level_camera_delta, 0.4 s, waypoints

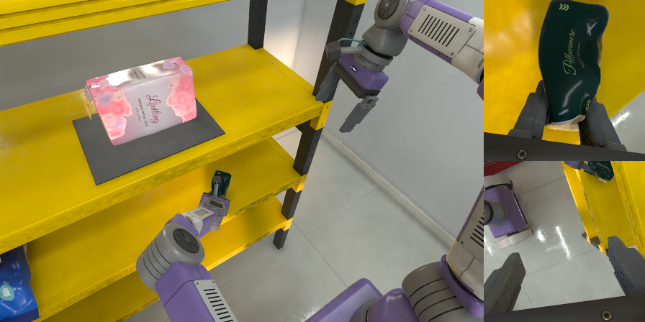R 223 402 507, -26 96 -1, -36 -8 93, 94. L -63 878 585, -1 68 73, 96 21 -19, 35. Camera 1709, 3 75 66, 100 -4 0

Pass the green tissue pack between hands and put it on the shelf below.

R500500500 L483528523499497498497
